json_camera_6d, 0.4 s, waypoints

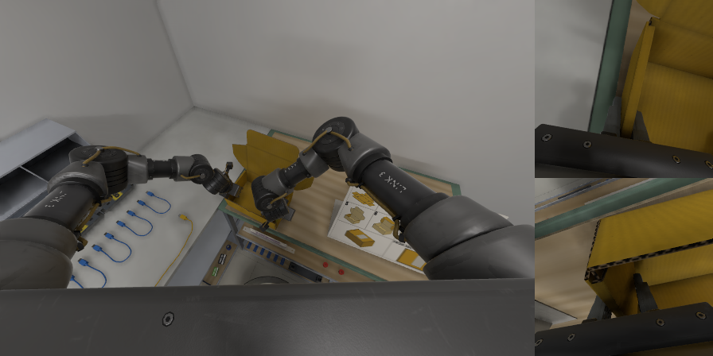R 67 139 767, 20 21 96, -88 -39 27, 31. L -145 58 835, 19 22 96, 89 37 -26, 10. Base. Head -1 54. Camera 754, 0 -58 -81
{"right": {"position": [0.067, 0.139, 0.767], "rotation": [-0.432, 0.896, -0.105, -0.878, -0.391, 0.274], "gripper": 0.031}, "left": {"position": [-0.145, 0.058, 0.835], "rotation": [0.413, -0.902, 0.129, 0.891, 0.370, -0.264], "gripper": 0.010}, "base": [0.000, 0.000, 0.000], "head": [-0.020, 0.951]}

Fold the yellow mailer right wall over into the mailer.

{"right": {"position": [0.068, 0.139, 0.768], "rotation": [-0.432, 0.894, -0.120, -0.878, -0.387, 0.283], "gripper": 0.027}, "left": {"position": [-0.144, 0.061, 0.841], "rotation": [0.406, -0.907, 0.110, 0.893, 0.368, -0.260], "gripper": 0.010}, "base": [0.000, 0.000, -0.001], "head": [-0.019, 0.951]}
